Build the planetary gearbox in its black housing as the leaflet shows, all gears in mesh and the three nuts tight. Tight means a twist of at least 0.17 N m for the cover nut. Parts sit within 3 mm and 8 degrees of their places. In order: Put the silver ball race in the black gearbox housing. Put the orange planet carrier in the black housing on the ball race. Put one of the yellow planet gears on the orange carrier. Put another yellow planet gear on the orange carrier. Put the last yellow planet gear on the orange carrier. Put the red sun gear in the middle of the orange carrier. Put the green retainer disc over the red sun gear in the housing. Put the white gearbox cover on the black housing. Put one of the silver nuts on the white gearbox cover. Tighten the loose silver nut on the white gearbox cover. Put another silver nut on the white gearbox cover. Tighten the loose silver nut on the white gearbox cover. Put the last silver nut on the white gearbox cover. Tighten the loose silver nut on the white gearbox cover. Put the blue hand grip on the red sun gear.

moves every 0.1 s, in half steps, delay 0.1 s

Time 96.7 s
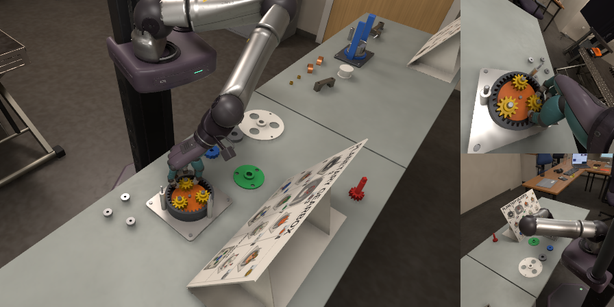C546 R484675391501600499405501470022t516521624i516570624m507545563r490543556l478542551e541590478

R498434502i499506501
R503408508i500501500e492460531
R516392524t500499500i500497500m500499503r500499502l500499501
R528384542i500497500m500499507r500497503l500500503
R543388562t499498500i500499500m500498507r500498506l500499504
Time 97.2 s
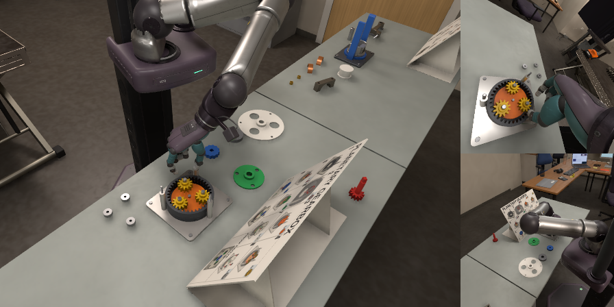C546 R485659393502600499404501470022t516522624i515573625m507544565r490542557l478541552e540584483

R556400577m500500506r500499504
R569416587m500500504r500500503l501498504e471484623
R580426590500500502500m500500503r500500502
R592438590500498502500r500500502l501499503
R599446587500496502500r500500502l500500502
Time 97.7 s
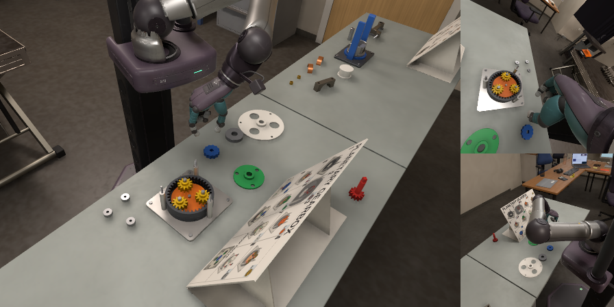C546 R499640409501600498405501470023t515520624i516573625m507543573r490540563l479539558e535577506

R607458584500486500500r500500502
R614468576500474500500r500500502l500500501e454502589
R619478570500462500500m500500501e457504577
R620486559502456500500e462504562
R618494546502452500500
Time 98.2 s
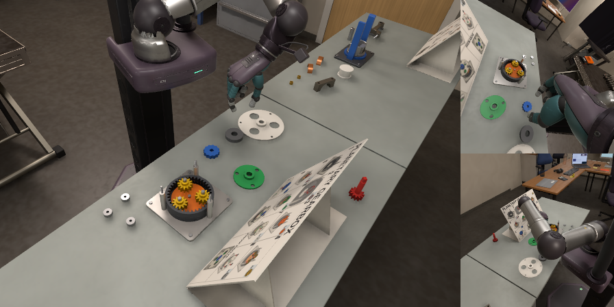C546 R522633425501600497410499456023t515520624i516573625m507543574r490540566l479539560e526578526

R614500532502452500500
R608504519500450500500
R605508511500450500500
R599512502500450500500
R598514492500450498500
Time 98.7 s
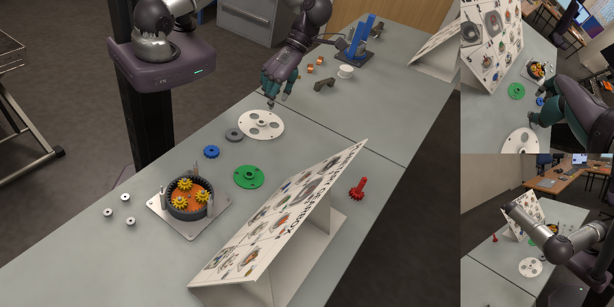C546 R546633430500600498431499428023t515520624i516573625m507543574r490540566l479539560e522577532

R594516482500450498500
R594518476500450498500e519502475
R593520472500450500500e522502469
R590520467500450500500e525502462
R587522461500450500500e526498456
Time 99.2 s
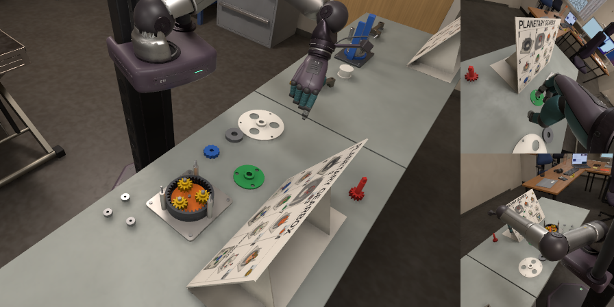C546 R566637426500600499461499408023t515520624i516573625m507543574r490540566l479539560e525577528

R582522454500450498500e527494450
R579524448500450498500e528492441
R577528446500450498500e527492435
R578532440500450500500e530496427
R577536434500450500500e530498417
